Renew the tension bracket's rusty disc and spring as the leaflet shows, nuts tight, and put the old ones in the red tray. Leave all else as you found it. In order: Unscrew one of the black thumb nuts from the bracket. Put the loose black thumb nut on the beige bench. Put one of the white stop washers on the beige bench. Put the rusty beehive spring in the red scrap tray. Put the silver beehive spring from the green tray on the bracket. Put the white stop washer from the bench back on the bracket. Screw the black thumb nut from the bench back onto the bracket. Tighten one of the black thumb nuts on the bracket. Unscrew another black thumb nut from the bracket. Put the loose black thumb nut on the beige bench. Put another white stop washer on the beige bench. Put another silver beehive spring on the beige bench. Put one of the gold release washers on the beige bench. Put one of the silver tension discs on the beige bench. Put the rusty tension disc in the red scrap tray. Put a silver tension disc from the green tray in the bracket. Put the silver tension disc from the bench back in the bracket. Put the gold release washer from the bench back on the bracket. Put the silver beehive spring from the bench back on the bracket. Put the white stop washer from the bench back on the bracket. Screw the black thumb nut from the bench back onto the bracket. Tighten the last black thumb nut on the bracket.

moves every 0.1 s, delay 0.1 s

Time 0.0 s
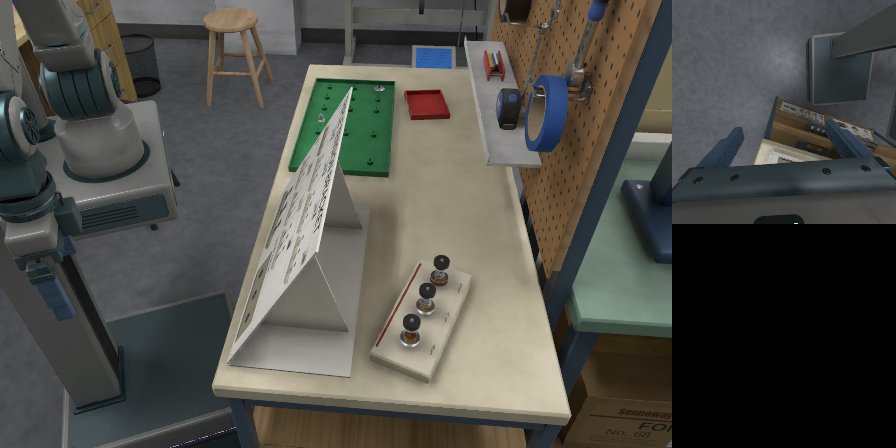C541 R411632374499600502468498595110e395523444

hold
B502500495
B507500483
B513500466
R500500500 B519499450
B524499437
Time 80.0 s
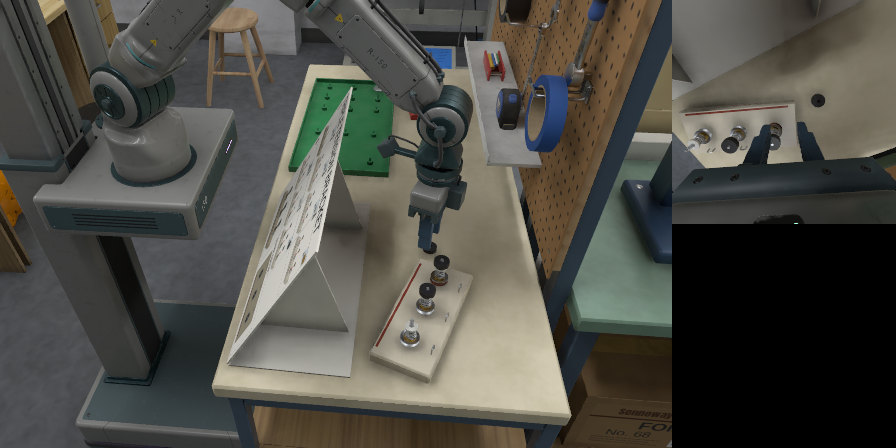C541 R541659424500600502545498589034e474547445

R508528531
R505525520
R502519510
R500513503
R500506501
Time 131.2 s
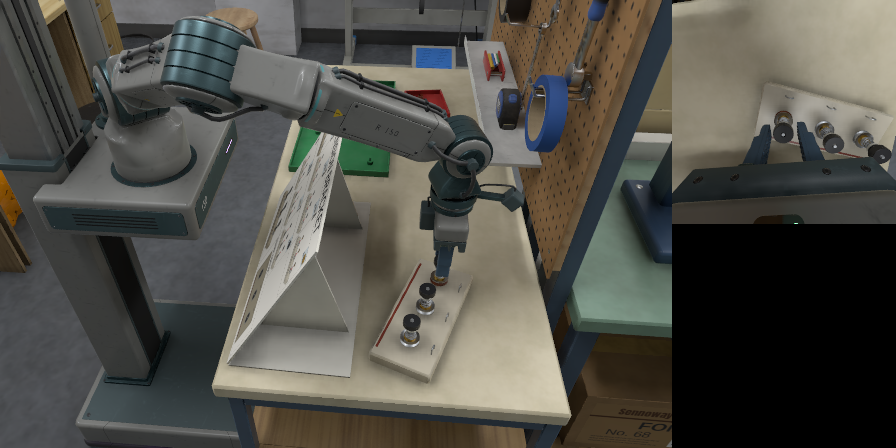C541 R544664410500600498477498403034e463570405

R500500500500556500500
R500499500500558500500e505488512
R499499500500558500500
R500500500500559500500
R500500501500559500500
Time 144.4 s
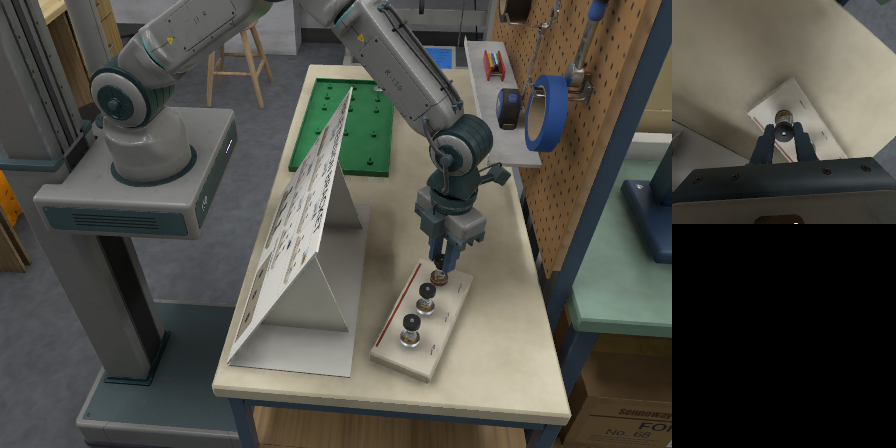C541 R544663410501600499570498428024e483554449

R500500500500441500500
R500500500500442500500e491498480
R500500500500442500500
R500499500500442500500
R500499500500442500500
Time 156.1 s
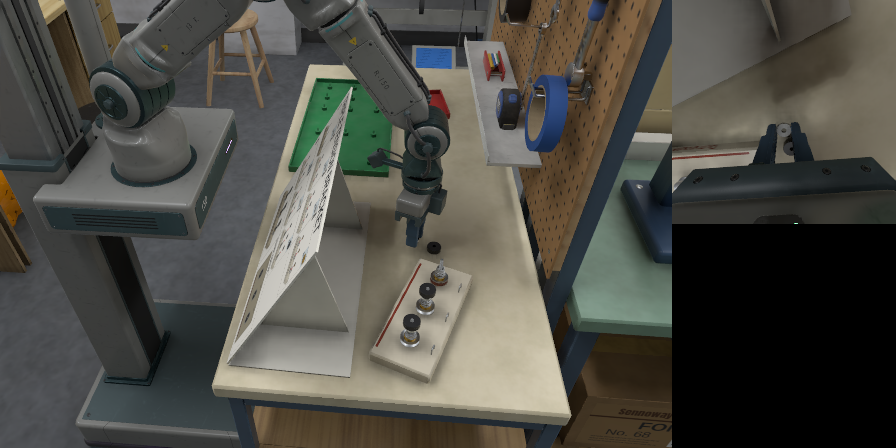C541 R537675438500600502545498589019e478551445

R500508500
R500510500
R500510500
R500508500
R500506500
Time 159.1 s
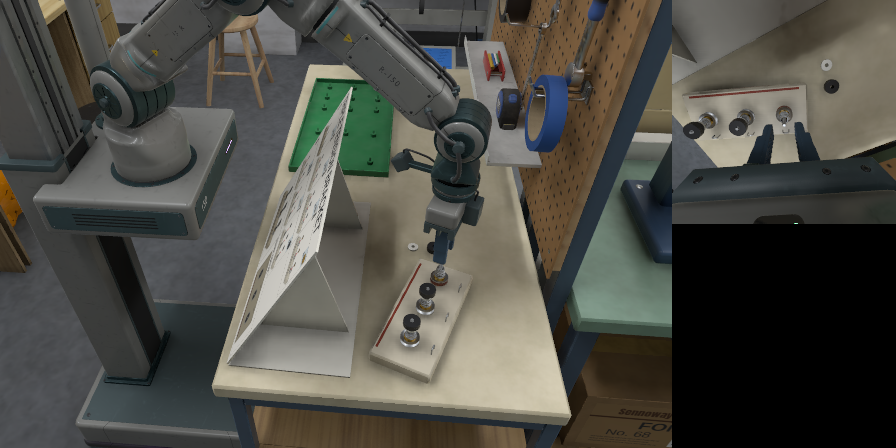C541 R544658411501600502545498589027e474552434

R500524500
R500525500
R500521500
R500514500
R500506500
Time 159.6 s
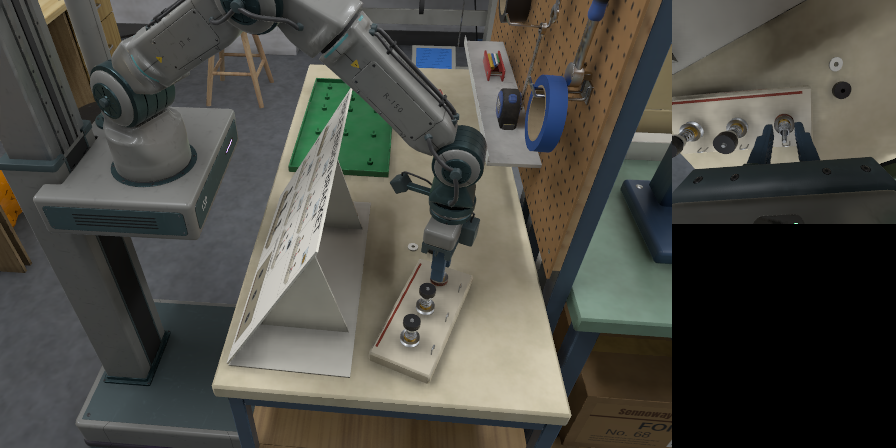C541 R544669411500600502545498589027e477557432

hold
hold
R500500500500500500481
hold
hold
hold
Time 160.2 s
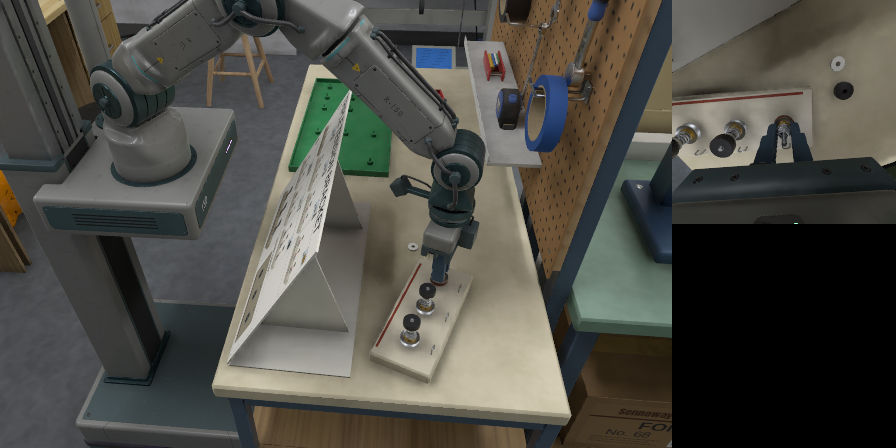C541 R544669411501600502545498589017e477557432

R500498500
R500493500
R500486500
R500480500
R500476501
R500474504
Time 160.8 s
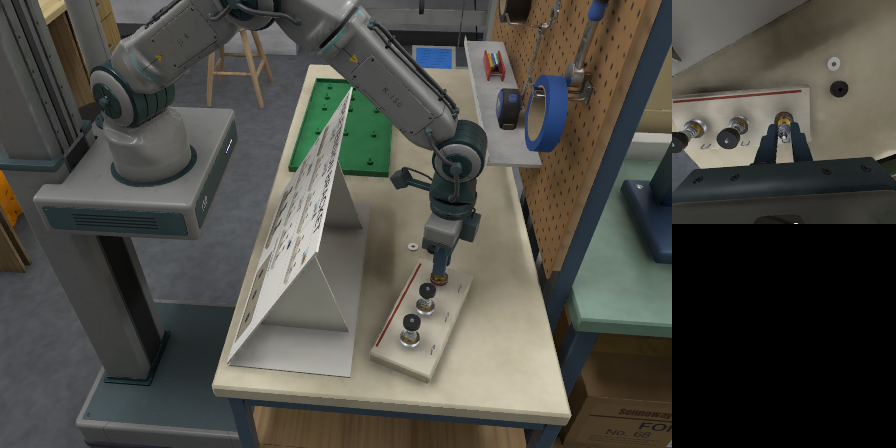C541 R545664411501600502545498589017e475555433

R500475510
R498486523
R497500537
R498513546
R498521550
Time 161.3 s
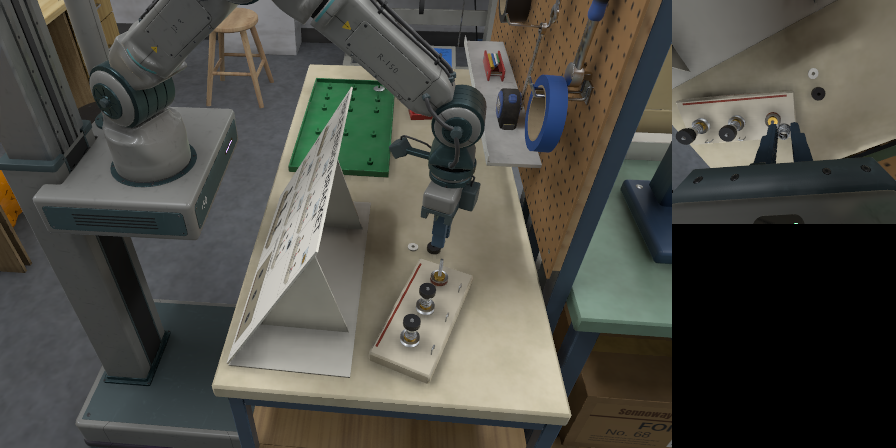C541 R544656420501600502545498589017e473548439

R497526550
R497527547
R497525540
R497523530
R498518518
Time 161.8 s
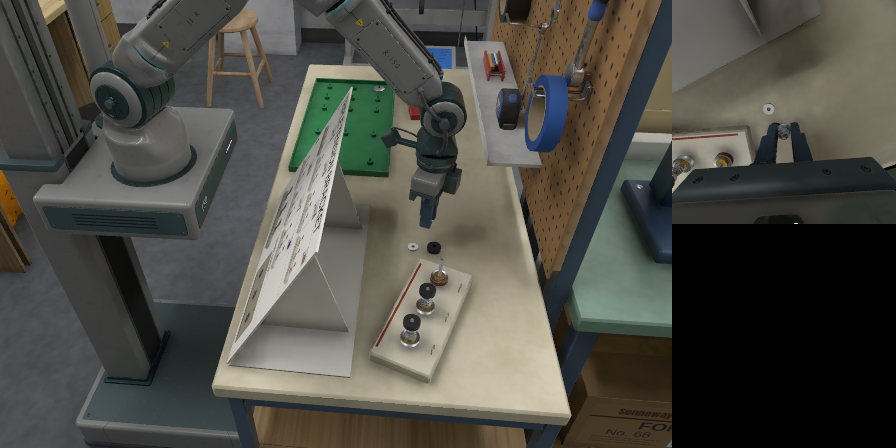C541 R543668444500600501545499589017e478549449

R499513508
R500507502
hold
hold
hold
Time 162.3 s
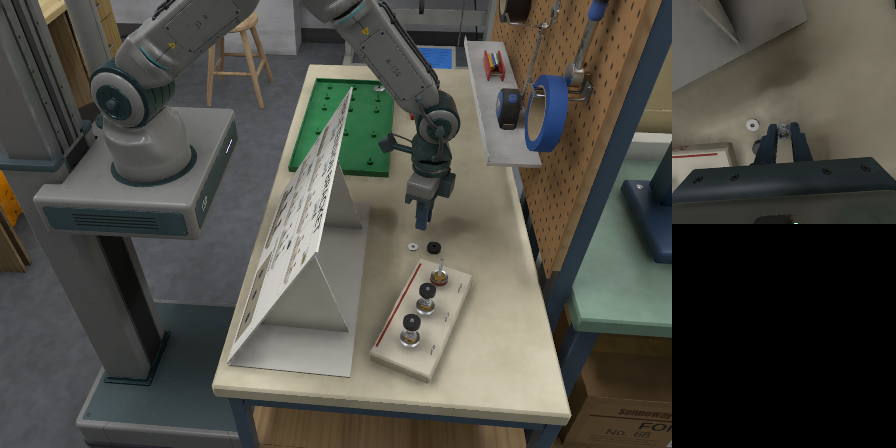C541 R542674449501600502545498589017e481552451

R500503500
R500508500
R500511500
R500511500
R500509500
R500506500
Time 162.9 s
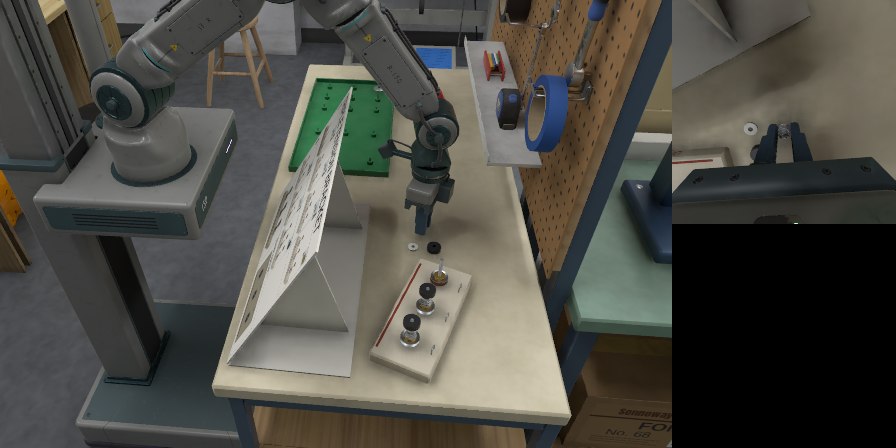C541 R542679449500600502545498589017e483555451

hold
hold
hold
R500500500500500500514
R500500500500500500511
hold
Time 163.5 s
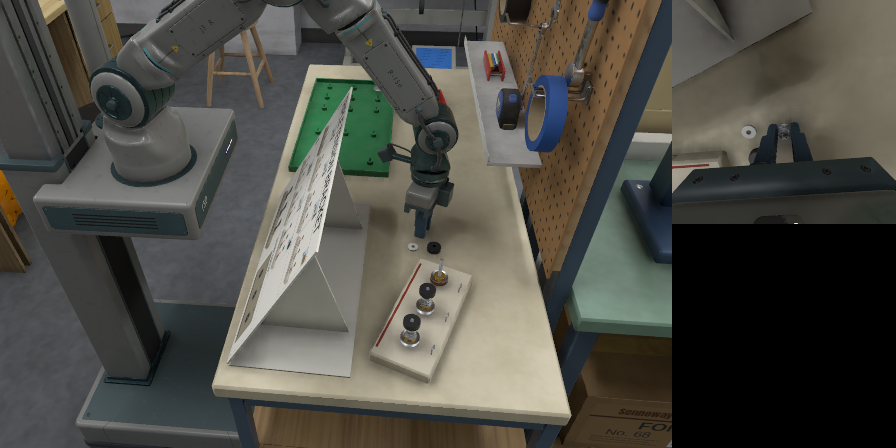C541 R542680449501600502545498589031e484555451

hold
R500497500
R500491500
R500481497e491490495
R500470492
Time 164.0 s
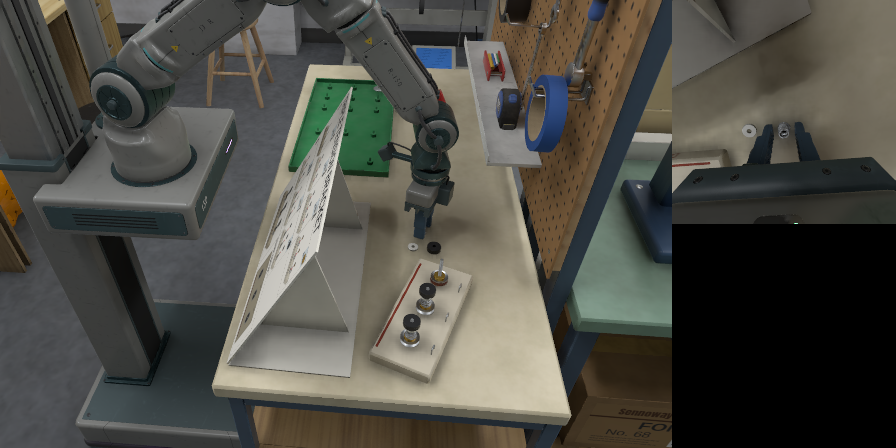C541 R542677449501600502545498589028e482553451

R501466480
R502469468
R502475458
R503478455
R503480455
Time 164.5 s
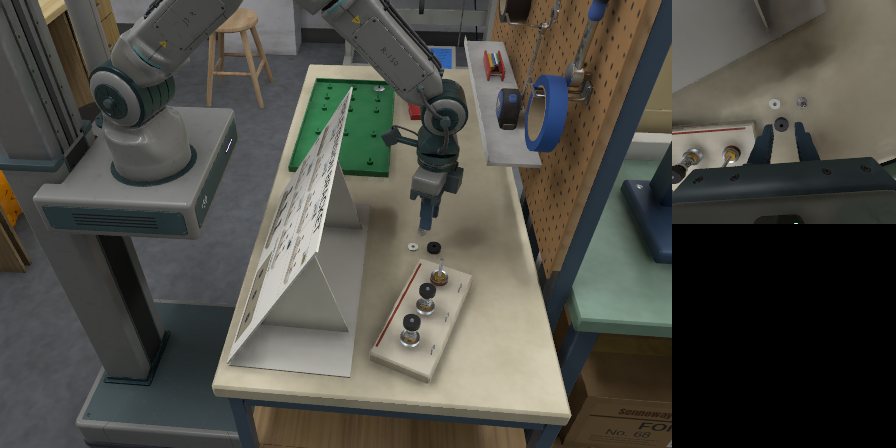C541 R543663437501600501545498589028e475548445

R504482456
R503487458
R503494464
R502500474
R501505485
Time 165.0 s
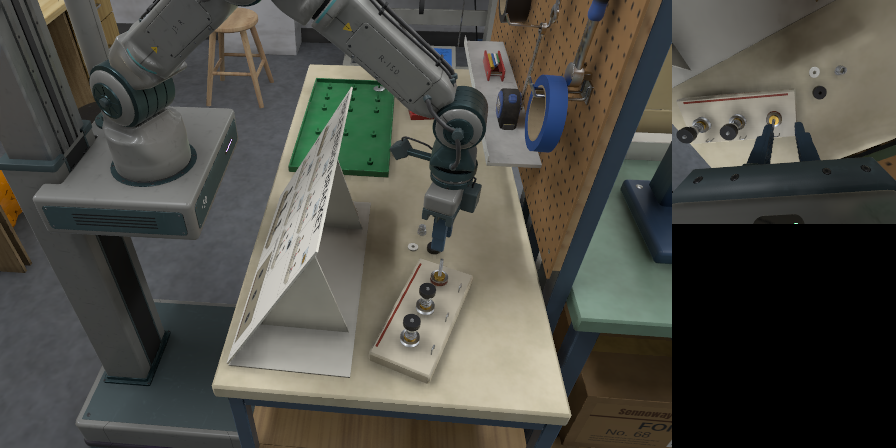C541 R544656415501600502545498589028e473550436

R500506494
hold
hold
hold
R499504500
R499510500
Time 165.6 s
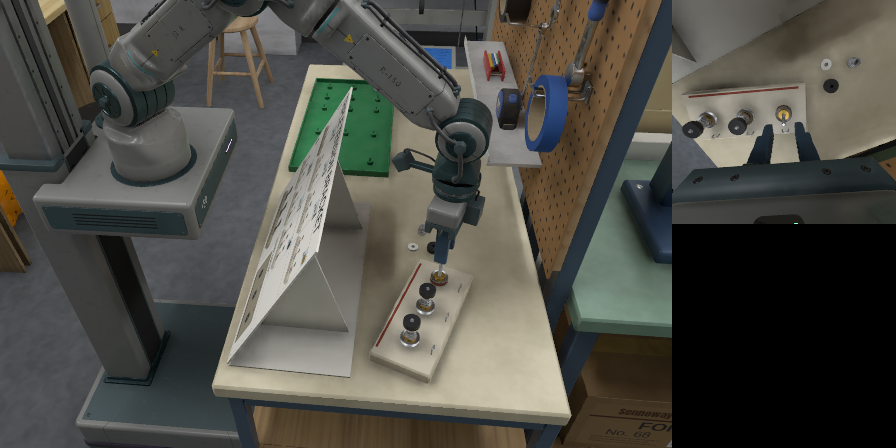C541 R545657411501600502545498589028e474552434

R499519500
R500525500
R500525500
R500519500
R499513501
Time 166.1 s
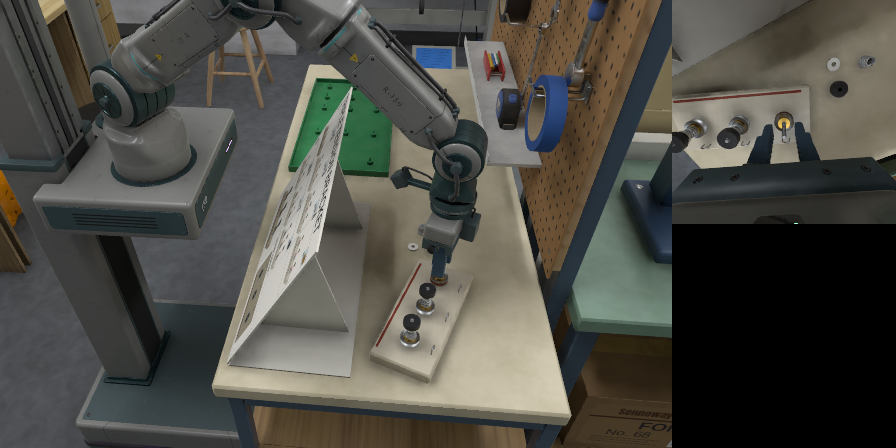C541 R545667411500600502545498589028e476556433

R500508500
R500504500
hold
hold
R500500500
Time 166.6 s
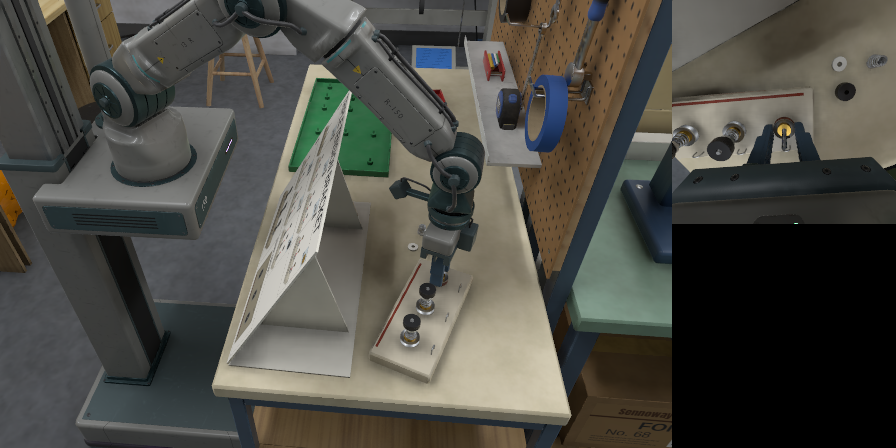C541 R544671411501600502545498589028e478558432

R500500500500500500481
hold
hold
hold
R500499500
R500493500
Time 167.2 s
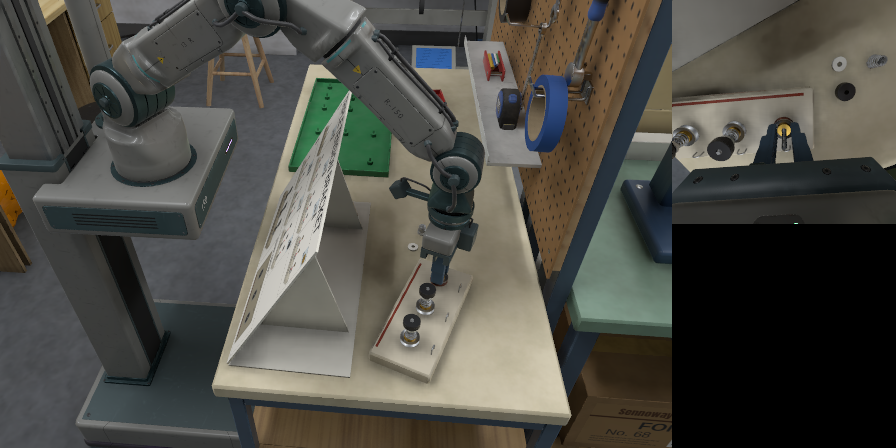C541 R544671411501600502545498589017e478558432

R500486500
R500480501
R500476501
R500473502
R500473506
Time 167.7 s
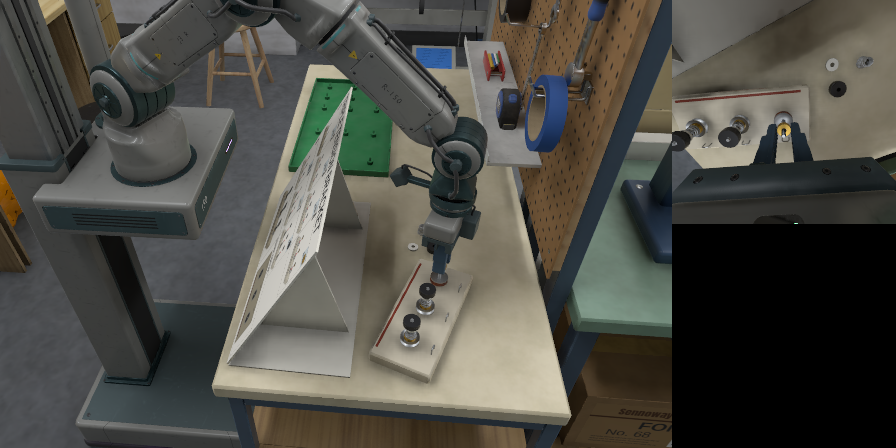C541 R544663411501600501545498589017e475554434

R500481519
R500491532e497490513
R501505544
R501514550
R501520555
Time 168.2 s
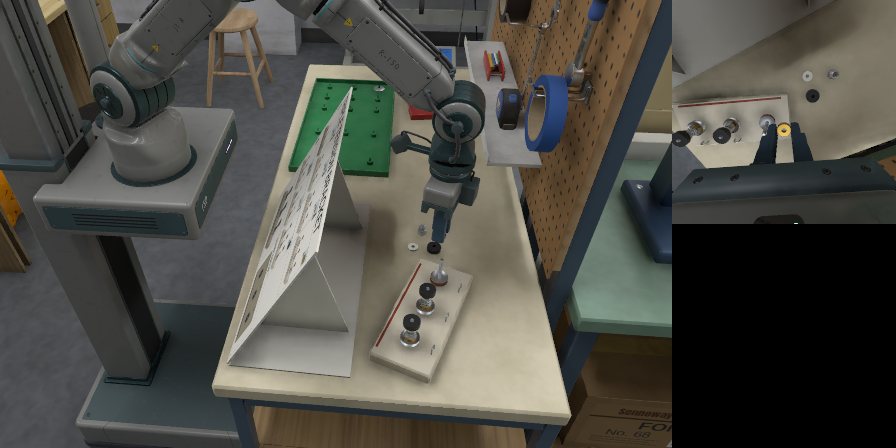C541 R545656423501600501545498589017e473548440

R501521556
R501520555
R501520552
R501519544
R500519535
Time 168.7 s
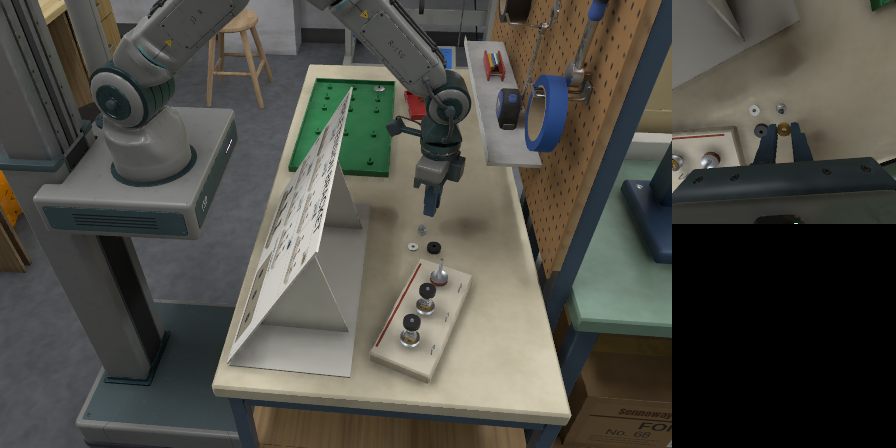C541 R545666451501600501545499589017e479549453

R500516521
R500513509
R500507502
hold
hold
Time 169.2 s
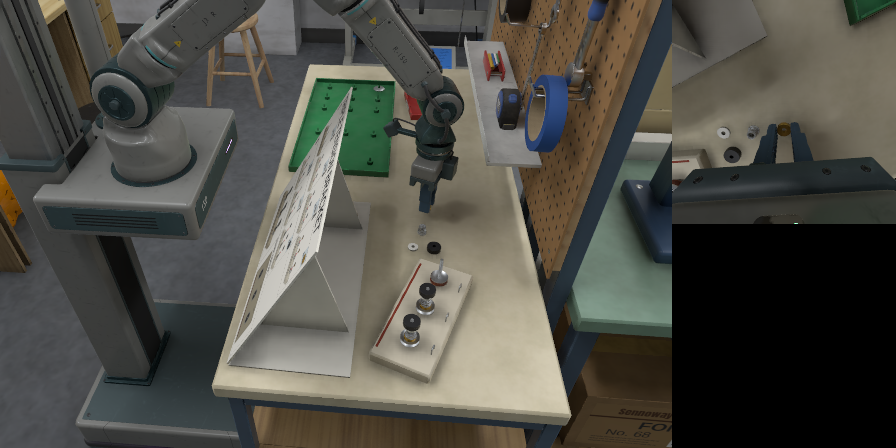C541 R545674461500600502545498589017e483552458

hold
R500504499
R500508500
R500511500
R500511500
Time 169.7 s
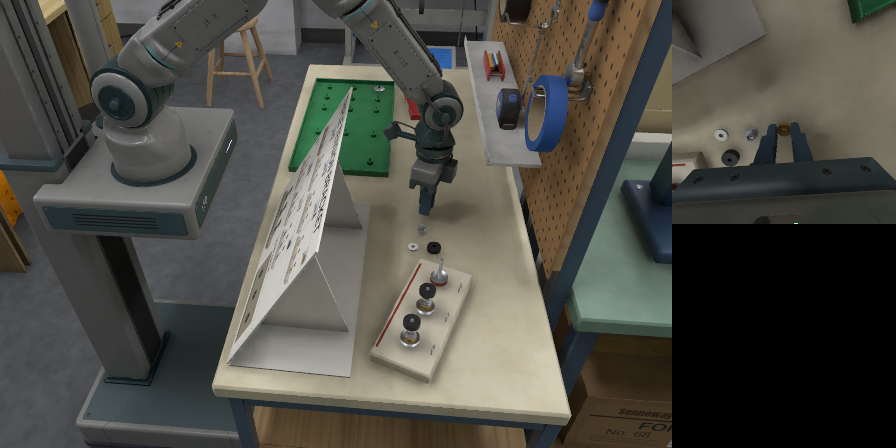C541 R545676461501600502545498589017e484553458

R500508499
R500506500
R500503500
hold
hold
R500501500500500500515
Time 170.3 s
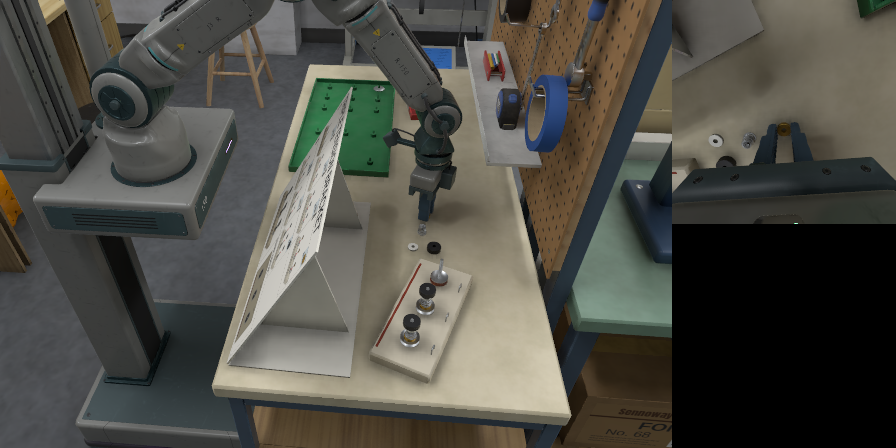C541 R545679461501600502545498589017e486556458

R500501500500500500510
hold
hold
R500495500
R500489499
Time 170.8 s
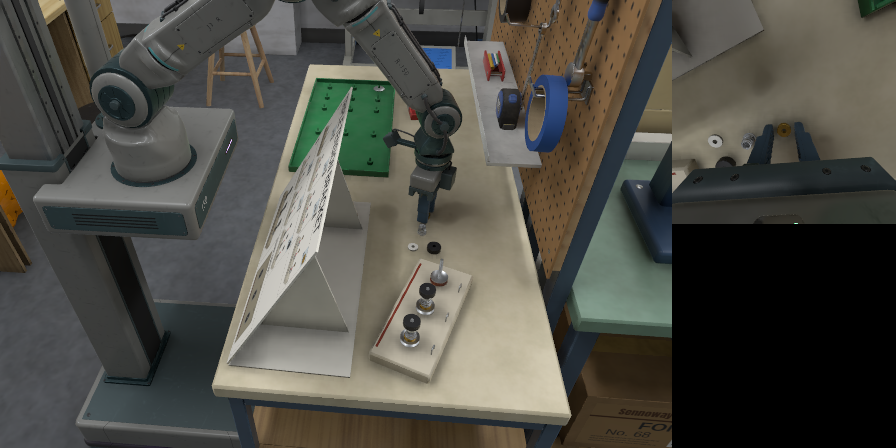C541 R545679461501600502545498589027e486555458

R499480492500500500511
R499471480
R499468465
R499472453e484490473
R499478446
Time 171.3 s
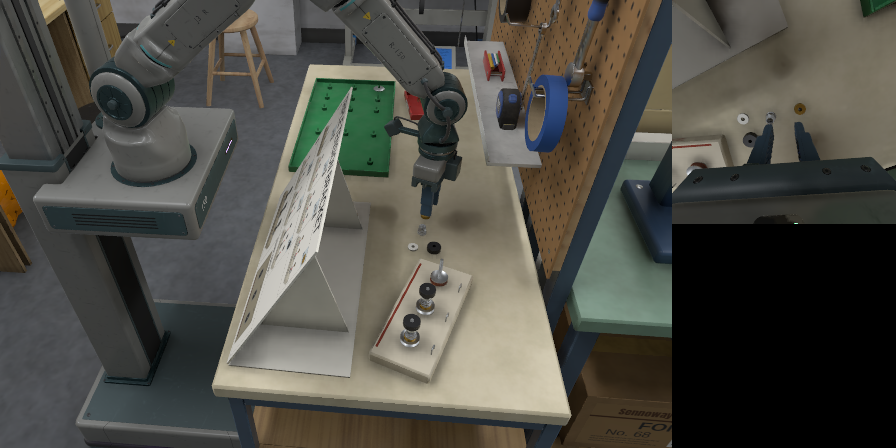C541 R545666448501600502545498589027e479549451

R500479445
R500480446
R499481446
R499486449
R499492455
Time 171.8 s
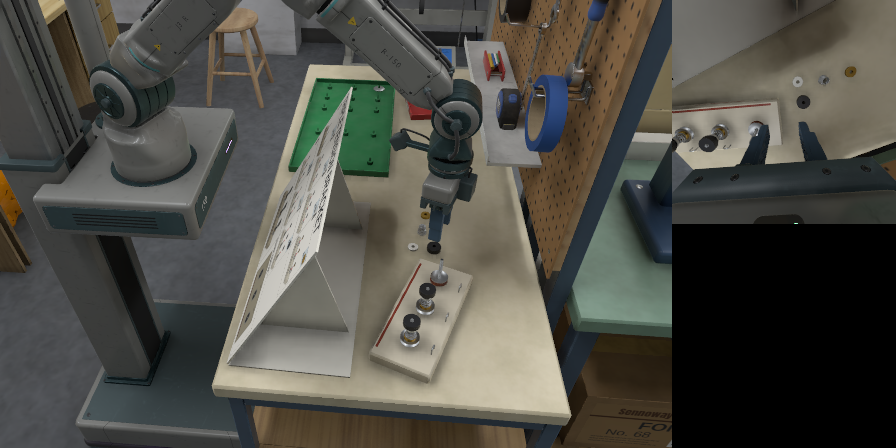C541 R545656420501600502545498589038e473549438

R499499468
R499504481
R500506492
hold
hold
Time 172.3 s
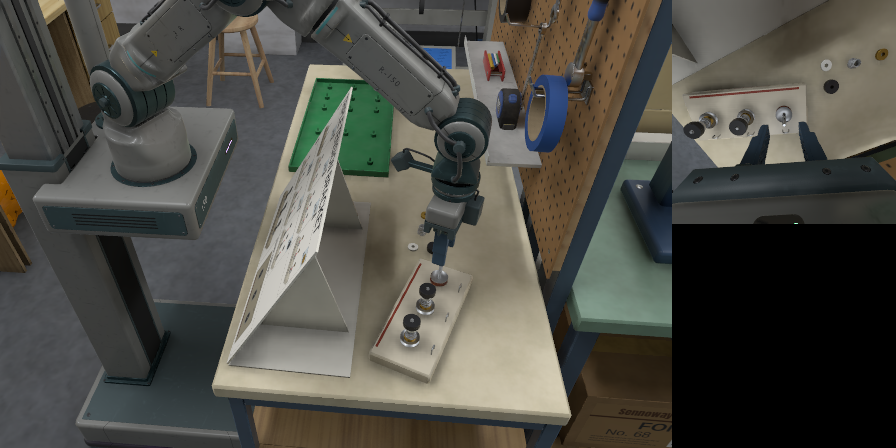C541 R544657411500600502545498589038e473552434

hold
R500505500
R500511500
R500521500
R500526500
R499526500
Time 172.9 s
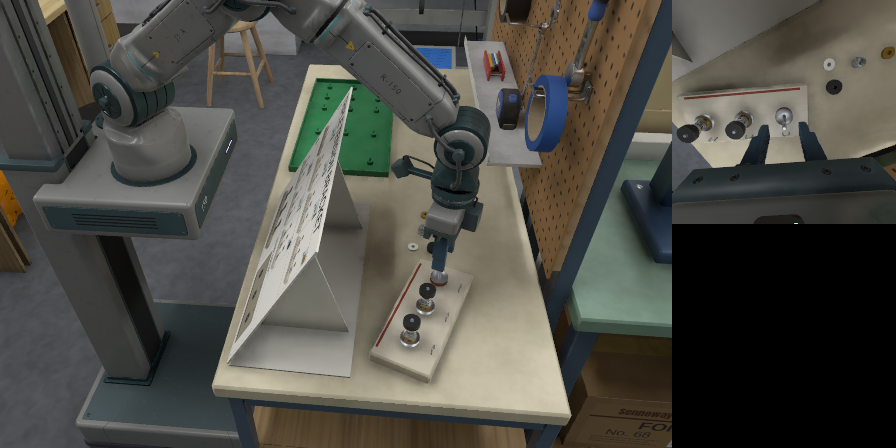C541 R544662411501600502545498589038e475554433

R500521500
R500514501
R501509501
R500504500
hold
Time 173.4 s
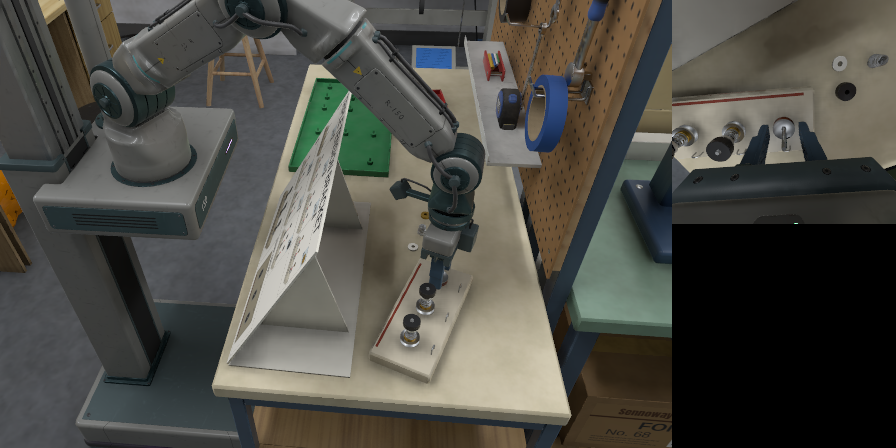C541 R544671411500600502545498589038e478558432

R500500500
hold
R500500500500500500470
hold
hold
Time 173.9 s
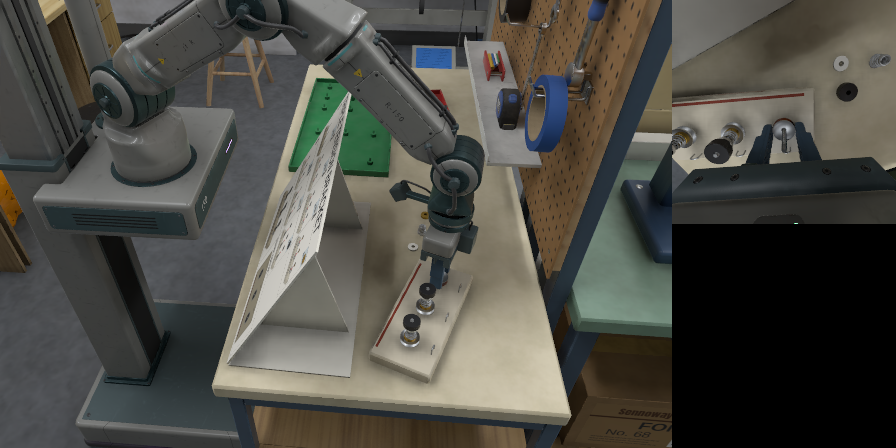C541 R544672411500600502545498589029e478559432

hold
R500499500
R500495500
R500492501
R500490501
R500492500
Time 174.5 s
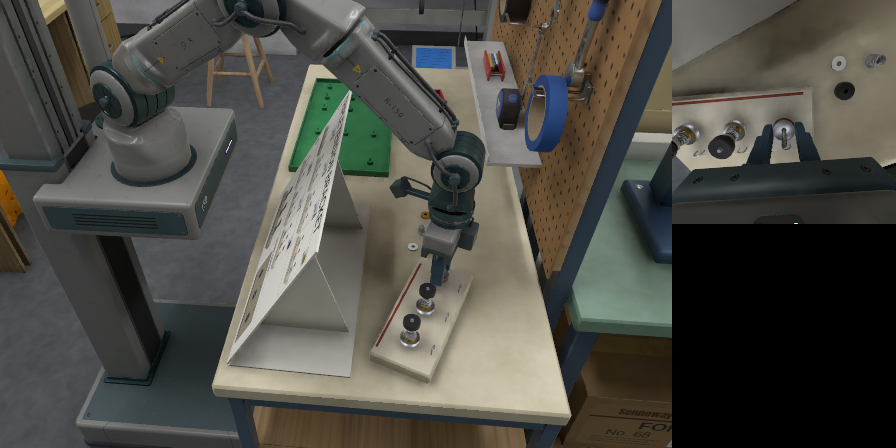C541 R544669411501600502545498589028e477557432

R500495500
hold
R500499500
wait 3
R500505500
R500509500
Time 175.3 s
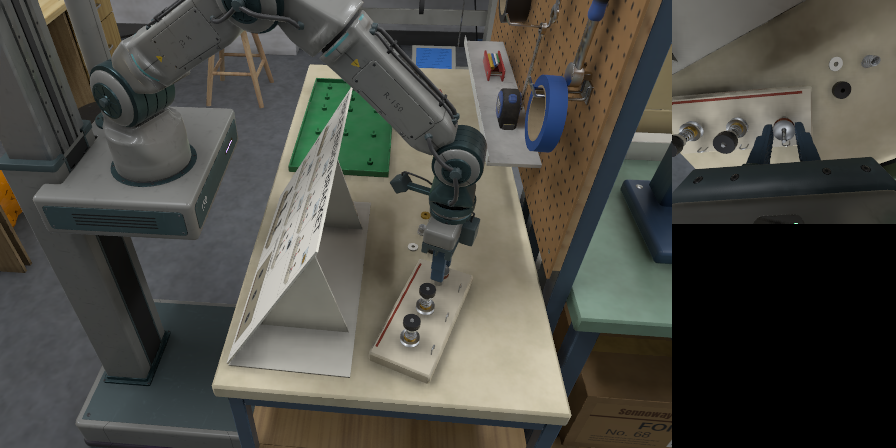C541 R544668411500600502545498589028e477557433

R500510500
R500508500500500500515
R499504500500500500510
R500501500
R500500500
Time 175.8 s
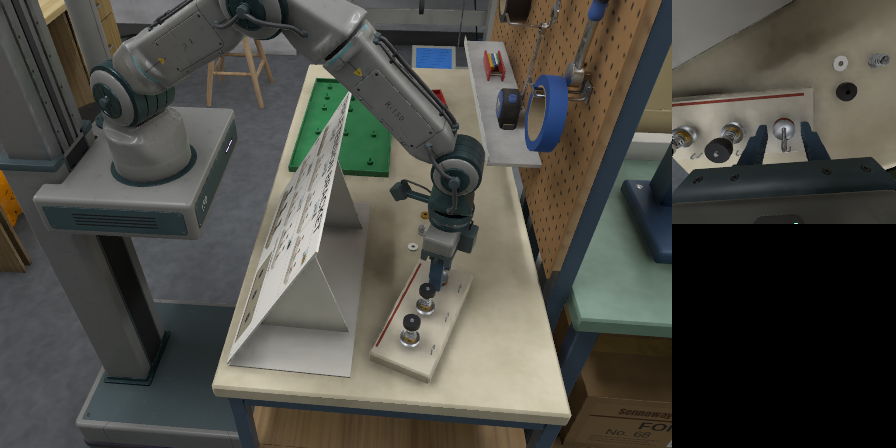C541 R544672411500600502545498589043e478559432

R500500500500499500500
R500500500500492500500
R500500500500485500500
R500500500500481500500
R500500500500482500500
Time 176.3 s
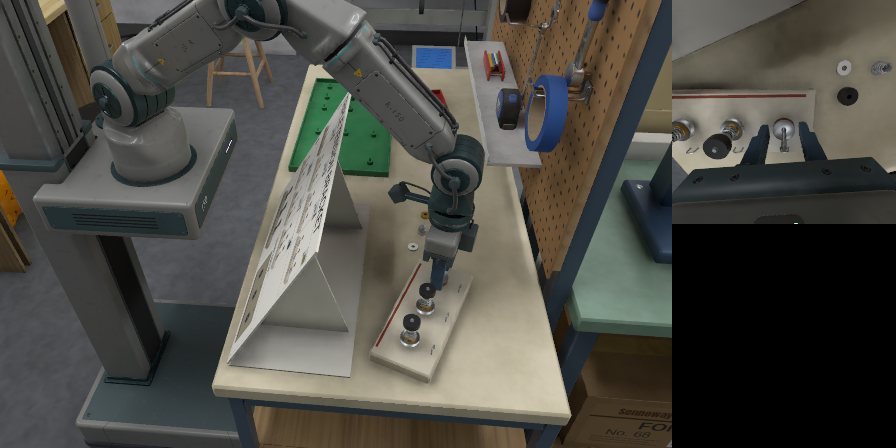C541 R544672411500600502535498594038e478559431

R500500500500489500500
R499500500500496500500
hold
R500500500500500500470
hold
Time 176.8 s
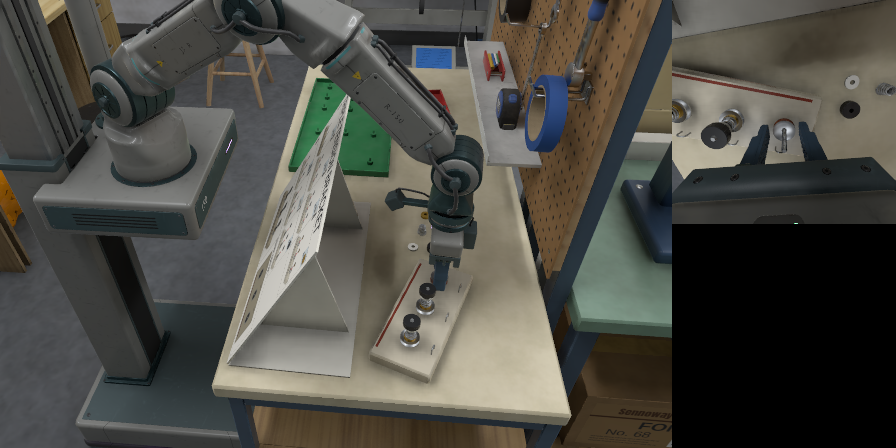C541 R544672411500600502519498598038e477559430

hold
hold
R500499500
R500496500
R500492500
R500490500
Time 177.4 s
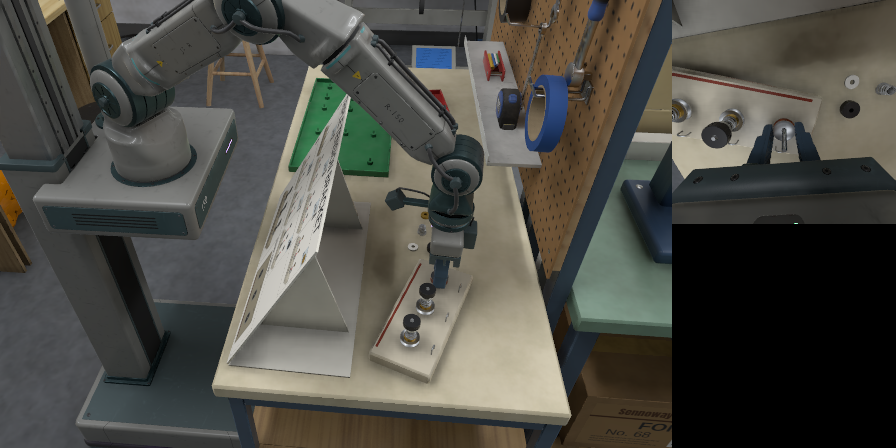C541 R544671411500600502519498598028e477559430

R500491500
R500495500e497499497
R500498500
hold
hold
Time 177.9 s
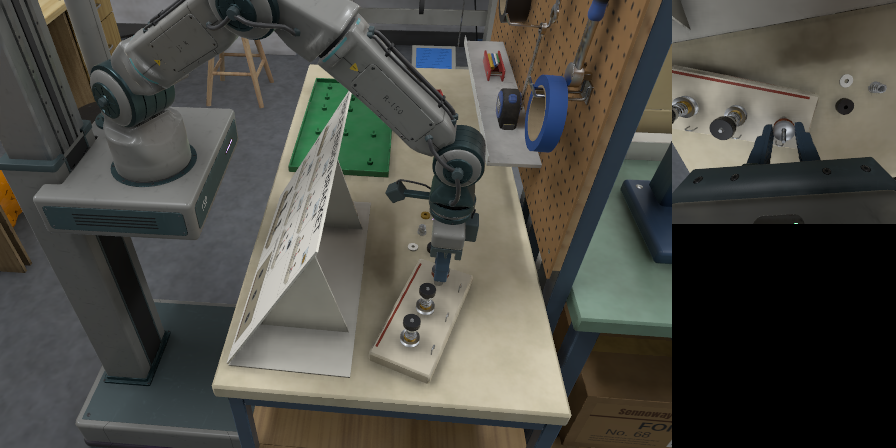C541 R544668411500600502519498598028e475557429

R500504500
R500509500
R500510500
R500508500500500500515
R500504500500500500510
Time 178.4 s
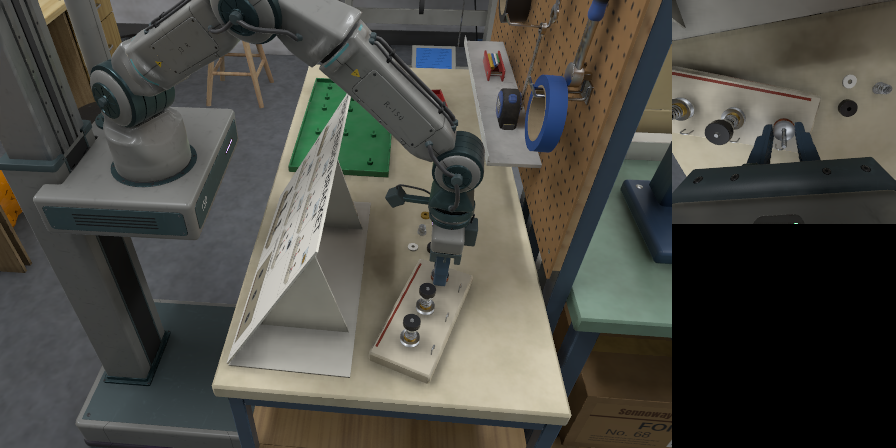C541 R544671411500600502519498598028e476559429

hold
hold
R500500500500501500500
R500500500500508500500
R500500500500515500500
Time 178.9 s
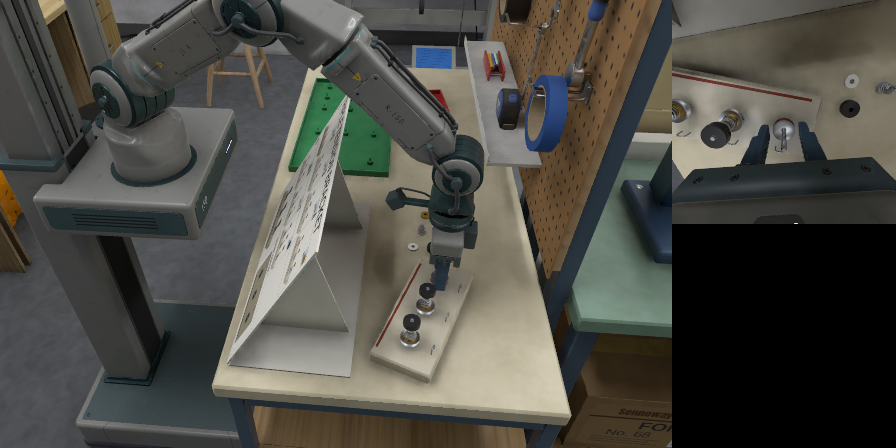C541 R544672411500600502523498597038e477559429

R499500500500519500500
R500500500500518500500
R500500500500511500500
hold
R500500500500501500500
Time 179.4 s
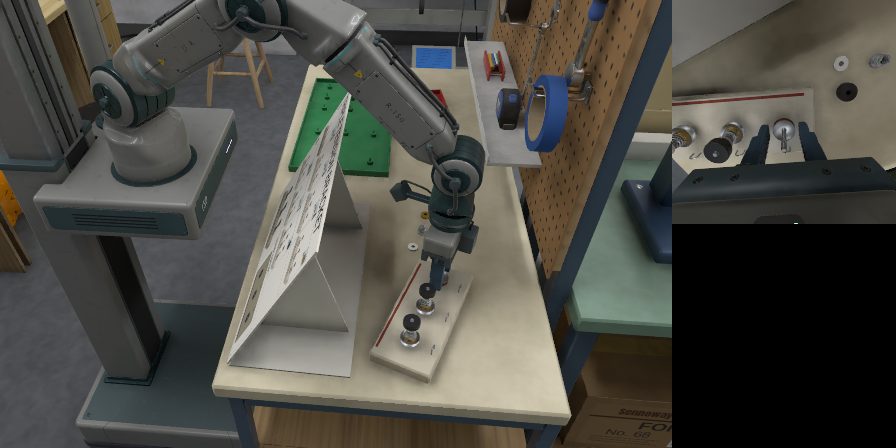C541 R545672411500600502545498589038e478559431

R500500500500500500471
hold
hold
hold
R500499500
R500495500
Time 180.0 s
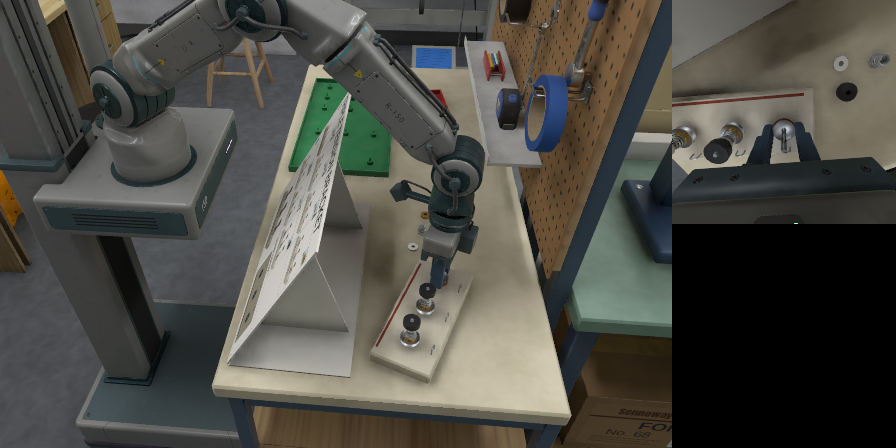C541 R545672411500600502545498589028e478559431

R500491500
R500490500
R499492500
R500495500
hold
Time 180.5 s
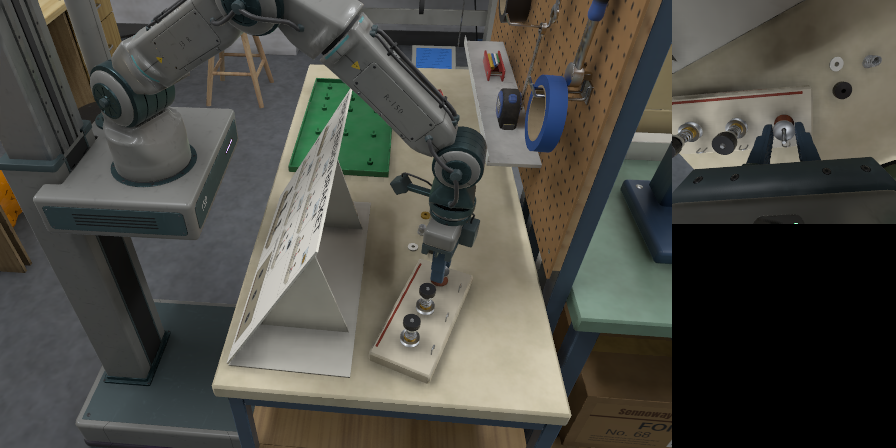C541 R544668411500600502545498590028e477557432

hold
hold
R500494500
R500487500
R500479500
R499476502
